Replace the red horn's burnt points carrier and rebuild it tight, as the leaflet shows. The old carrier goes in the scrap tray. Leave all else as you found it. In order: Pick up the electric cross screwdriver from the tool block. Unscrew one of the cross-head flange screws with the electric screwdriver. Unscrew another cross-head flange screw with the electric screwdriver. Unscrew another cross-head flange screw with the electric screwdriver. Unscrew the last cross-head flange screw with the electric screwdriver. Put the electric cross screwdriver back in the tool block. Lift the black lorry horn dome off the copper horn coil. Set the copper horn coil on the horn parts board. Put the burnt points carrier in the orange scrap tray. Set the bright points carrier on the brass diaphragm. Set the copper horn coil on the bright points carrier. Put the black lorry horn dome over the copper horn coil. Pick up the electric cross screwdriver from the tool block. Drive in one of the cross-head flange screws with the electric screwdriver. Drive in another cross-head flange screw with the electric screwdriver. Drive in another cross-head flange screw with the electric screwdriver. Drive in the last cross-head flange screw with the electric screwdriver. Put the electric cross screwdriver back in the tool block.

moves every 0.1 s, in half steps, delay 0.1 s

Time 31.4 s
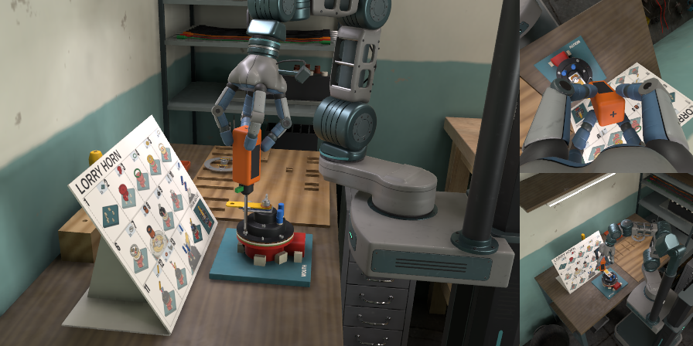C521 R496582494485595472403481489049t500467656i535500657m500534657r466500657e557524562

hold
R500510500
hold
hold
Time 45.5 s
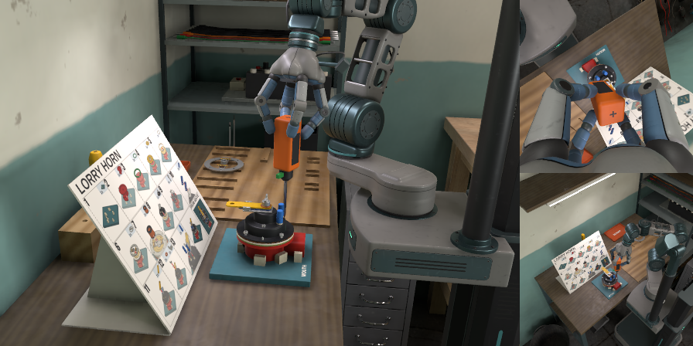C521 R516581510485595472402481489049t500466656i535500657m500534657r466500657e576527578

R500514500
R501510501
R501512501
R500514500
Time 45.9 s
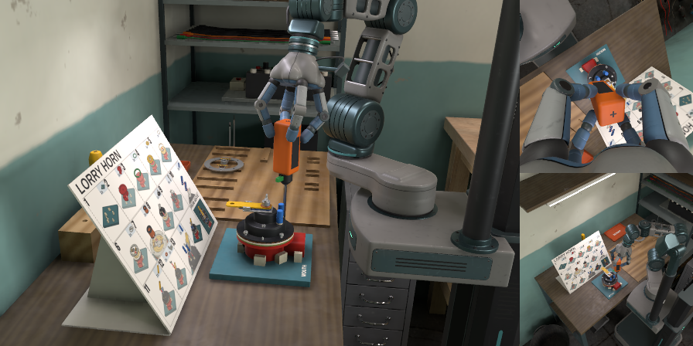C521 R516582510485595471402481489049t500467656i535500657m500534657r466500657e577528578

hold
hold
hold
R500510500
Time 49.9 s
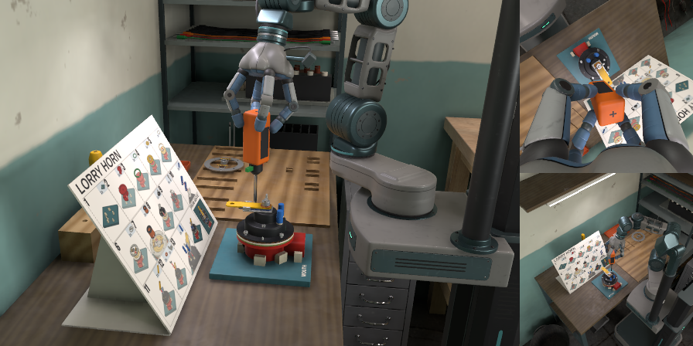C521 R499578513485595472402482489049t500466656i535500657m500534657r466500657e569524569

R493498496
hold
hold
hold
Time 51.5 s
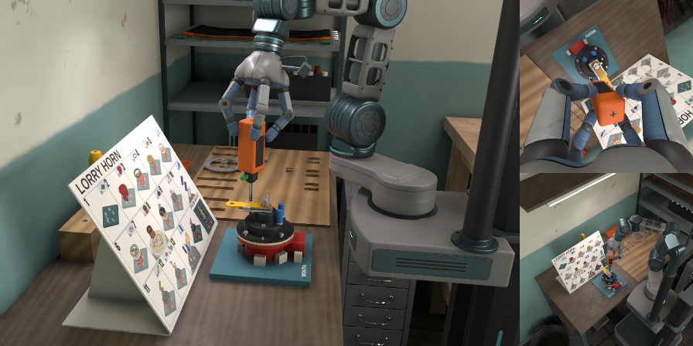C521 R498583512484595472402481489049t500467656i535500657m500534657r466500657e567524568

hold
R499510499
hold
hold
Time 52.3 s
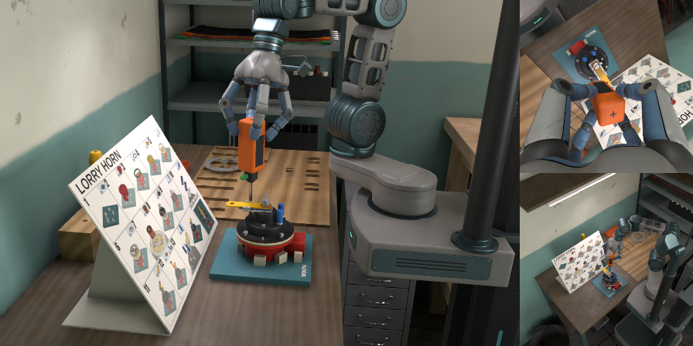C521 R498582512484595472402481489049t500467656i535500657m500534657r466500657e567524568

hold
hold
R500510500
hold
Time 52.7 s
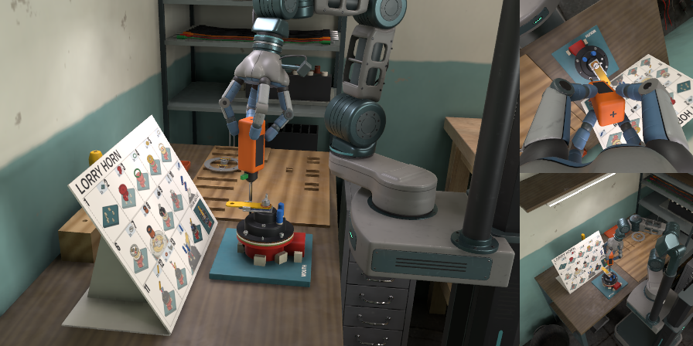C521 R498582512484595472402481489049t500467656i535500657m500534657r466500657e567524568

hold
hold
hold
hold
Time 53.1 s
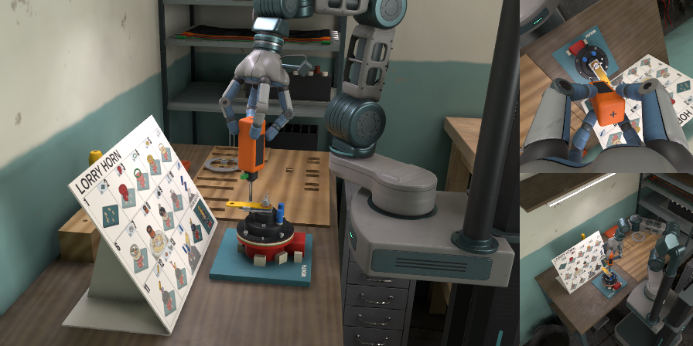C521 R498582512484595472402481489049t500467656i535500657m500534657r466500657e567524568

hold
R499512499
hold
R500512500
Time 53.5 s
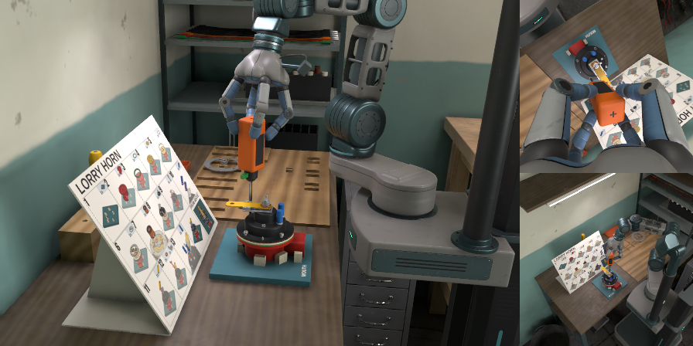C521 R498582512484595472402481489049t500467656i535500657m500534657r466500657e567524568

R500512500
hold
hold
R500512500
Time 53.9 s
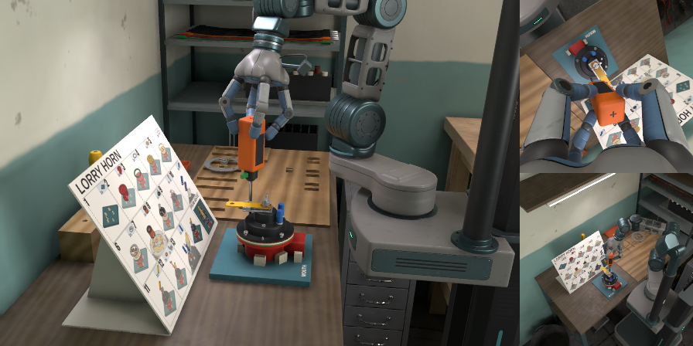C521 R498582512484595472402481489049t500467656i535500657m500534657r466500657e567524568

hold
hold
hold
R499492501
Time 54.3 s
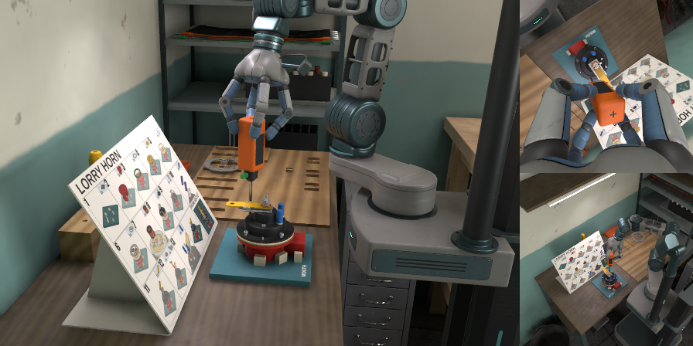C521 R498582512484595472402481489049t500467656i535500657m500534657r466500657e567524568

R499476504500502500500
R501468514496506504500
R506470529492510509500
R507466549485516514500
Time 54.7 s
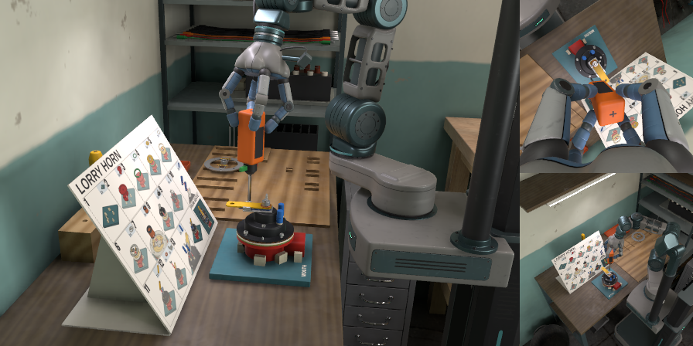C521 R498577515481594471403478494049t500466656i535500657m500534657r466500657e570524569

R505460558481520515500
R497448551481524518500
R485438538483526519500
R471428520484526518500
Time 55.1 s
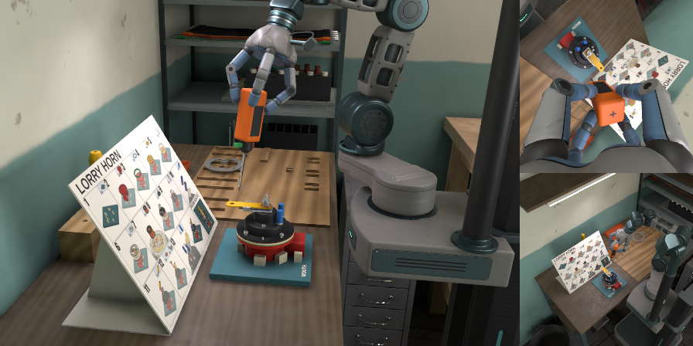C521 R498568524466587464406467511049t500466656i535500657m500534657r466500657e581525571

R461422511484526518500
R456418504484524518500
R456418501483524519500
R450424499483526519500
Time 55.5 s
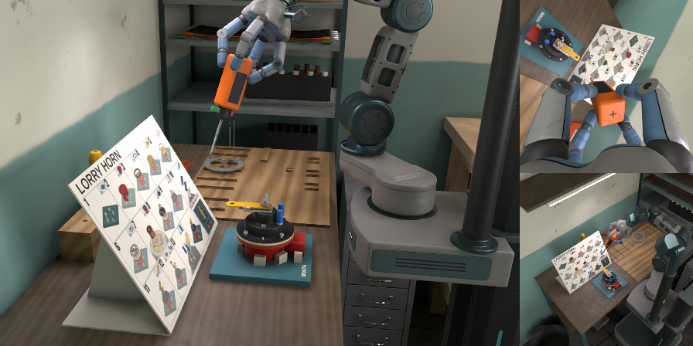C521 R488549526446575462416458534049t500466656i535500657m500534657r466500657e584525571

R440434492484526518500e483506501
R427448483487526515500
R414462477489528512500
R402476469492528509500
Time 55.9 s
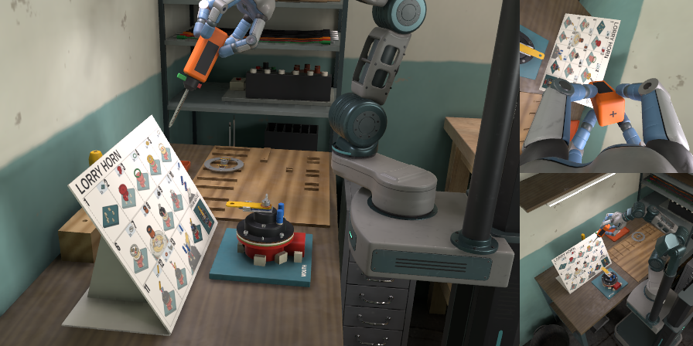C521 R475538524434566465427454551049t500466656i535500657m500534657r466500657e580526570

R396490463493528507500
R394506462495528503500
R396520463497528497500
R399540466501524490500
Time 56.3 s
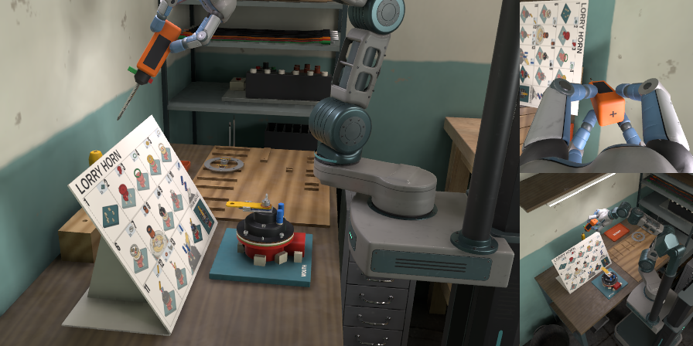C521 R450538516427564478441456568049t500466656i535500657m500534657r466500657e560525555

R405556469505522483500
R411570474504520477500
R416576474506516476500
R424578477507514474500
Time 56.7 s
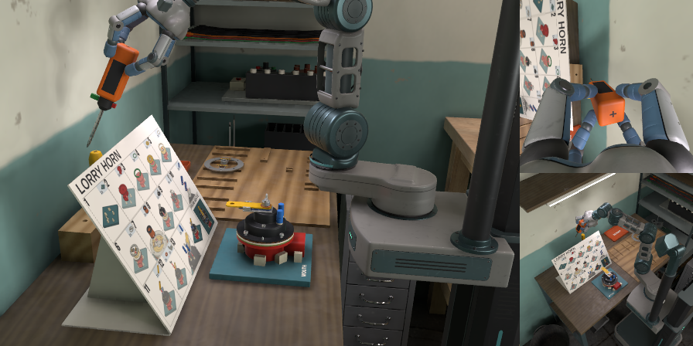C521 R433550511434574488445463575049t500466656i535500657m500534657r466500657e544523544

R432576483506512473500
R441574485506510473500
R449570492504508474500
R456564493503504476500
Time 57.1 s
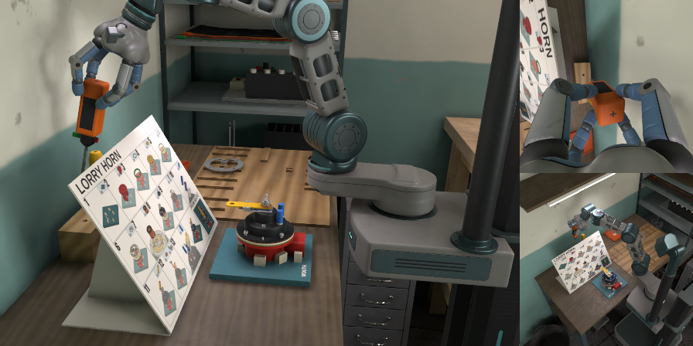C521 R419568508452588497444472578049t500466656i535500657m500534657r466500657e516530527

R460560494503504479500
R466552496503504481500
R474542493503502484500
R487522496501502490500
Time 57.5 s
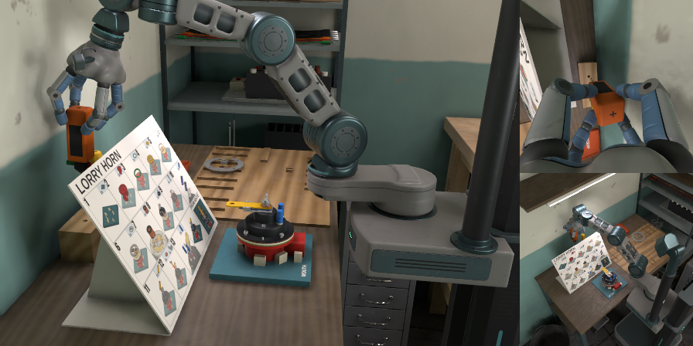C521 R412579507466594499442480579049t500466656i535500657m500534657r466500657e501540517

hold
hold
hold
hold
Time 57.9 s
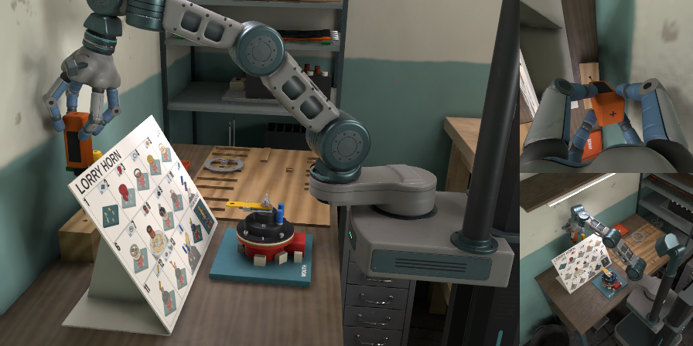C521 R411580507467594499442481579049t500466656i535500657m500534657r466500657e499541514

hold
R499510501
R496522502
R497530503
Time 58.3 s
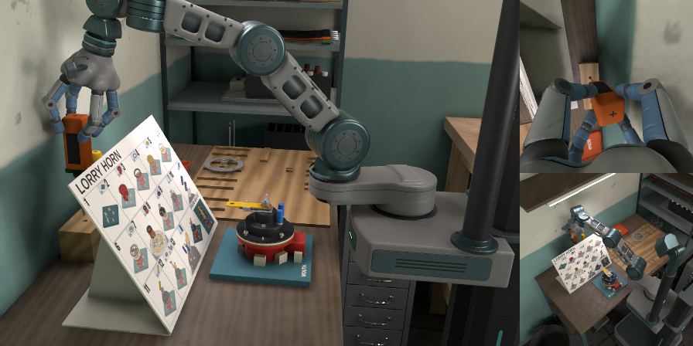C521 R411583507467595500442480579049t500466656i535500657m500534657r466500657e499541517

R500530503
R501534499
R500540500
R499558499e499514531
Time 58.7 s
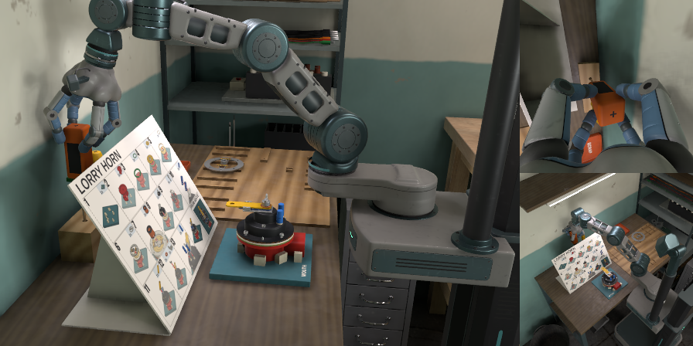C521 R411586507466594499443480580049t500467656i535500657m500534657r466500657e500541522

R493568499e499516528
R500536503
R503520500
R500514500
